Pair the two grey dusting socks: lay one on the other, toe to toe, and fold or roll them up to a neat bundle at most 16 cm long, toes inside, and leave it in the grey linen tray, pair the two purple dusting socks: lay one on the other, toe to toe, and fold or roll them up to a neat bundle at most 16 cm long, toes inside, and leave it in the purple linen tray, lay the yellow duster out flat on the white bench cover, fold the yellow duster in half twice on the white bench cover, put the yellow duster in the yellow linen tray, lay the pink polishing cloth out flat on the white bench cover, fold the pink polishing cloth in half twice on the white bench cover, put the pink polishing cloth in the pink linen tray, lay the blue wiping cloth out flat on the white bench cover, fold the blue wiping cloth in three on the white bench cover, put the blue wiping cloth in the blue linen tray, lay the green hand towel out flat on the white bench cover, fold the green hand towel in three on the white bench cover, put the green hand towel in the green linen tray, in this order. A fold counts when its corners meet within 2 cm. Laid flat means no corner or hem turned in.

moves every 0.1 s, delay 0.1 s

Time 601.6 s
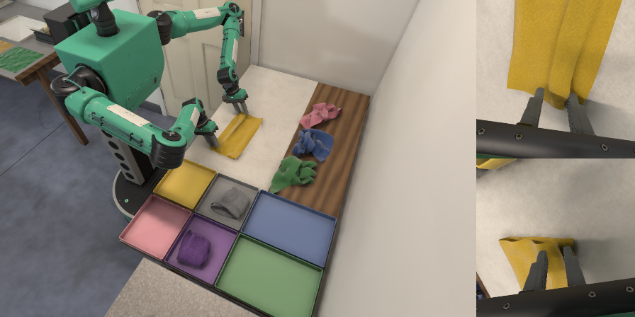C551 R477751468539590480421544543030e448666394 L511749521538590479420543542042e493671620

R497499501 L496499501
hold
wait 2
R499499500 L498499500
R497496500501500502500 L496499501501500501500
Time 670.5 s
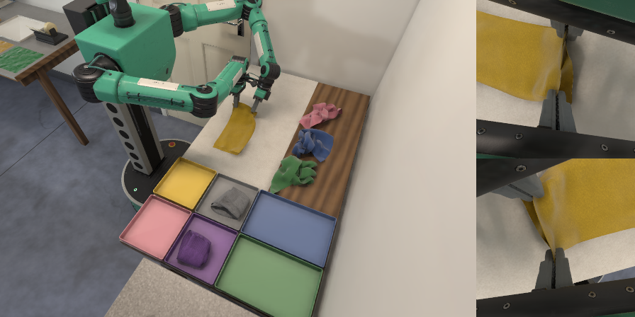C551 R501741526494598480461480410002e471669452 L522743519468592479527530591002e518659616

R497491495502500499500 L500487493504502488500
R498493496 L500489493504502490500
R498494497501499499500 L500491493503502492500
R498495497 L500493495502502493500
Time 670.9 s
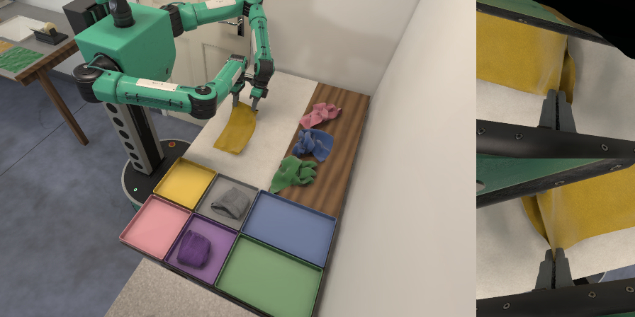C551 R500738524495598482461482410002e470667449 L522738516483597485534520592002e519653612

R498497498500500499500 L500496497
R498498499
hold
hold
hold
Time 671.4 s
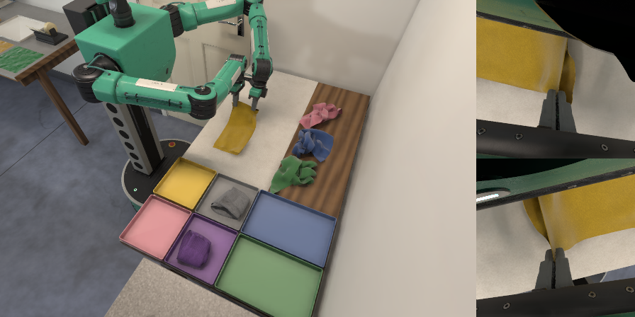C551 R500737524496598482461482410002e470666447 L522737515487598486536518592002e520651610

R496496497501500500500 L498496496501500499500
R495492494502500499500 L496492492
R494489490503500499500 L495489488502501498500
R492487487503500499500 L494488486503501498500e504490483
R491486485503500499500 L494487483503501497500e505488478
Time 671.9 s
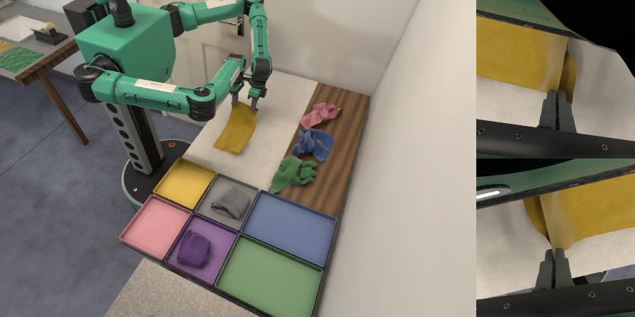C551 R499735521497599485460485409002e470665443 L521735513488599488537516592002e521650607

R491486483503500499500 L494485481503501497500
R491486482503500499500 L493485479503501497500
R489488481504500499500 L492487479503501497500
R489488480504500498500 L492488478504500497500
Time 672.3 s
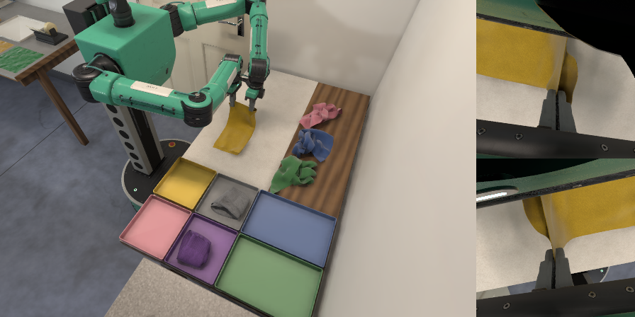C551 R497730514499599489460490409002e467663433 L518729506491599493539510592002e523645598

R490490479505499498500 L491489478504500498500
R490492481504499499500 L492492479504500498500e502492470
R490493483504500499500 L493493482503500498500e501492473
R492495487 L494494485503500498500
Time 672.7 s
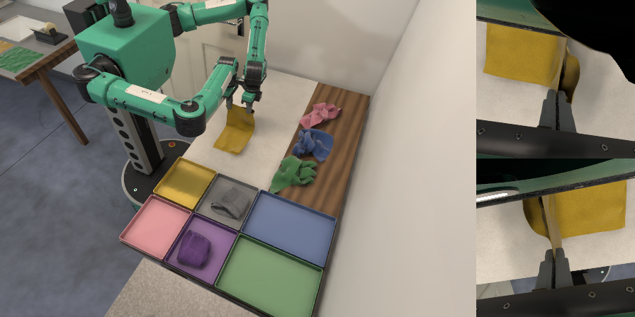C551 R493726505502600496461497408002e461661419 L515725496494600499539503592002e524641584

R493497490502500500500 L495495488502500498500
R495498495 L497497493
R497499498501500500500 L499498497
hold
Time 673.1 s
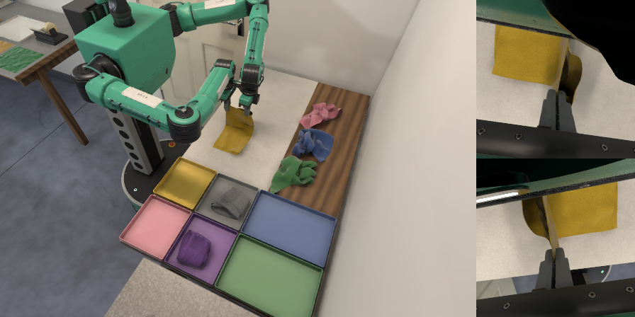C551 R491725502503600498461500408002e459661415 L513724492495600502540500592002e524640579

hold
hold
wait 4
R496498498501500500500 L499498496501500499500
R495498494502500499500 L497496493503501499500
